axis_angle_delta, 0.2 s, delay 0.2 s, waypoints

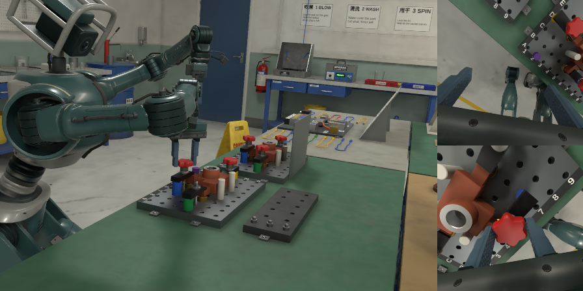R 388 -29 111, 0 0 -100, -92 -40 0, 47. L 425 226 263, 0 0 -100, 0 -100 0, 110. Base. Camera 376 -1268 467, 8 97 -24, 100 -7 7

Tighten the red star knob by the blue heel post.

right position: 0.0 -0.1 0.0; rotation: 0.01 -0.01 -1.00 46.7; gripper: 3.8
left position: 0.0 0.0 0.0
base: 0.0 0.0 0.0
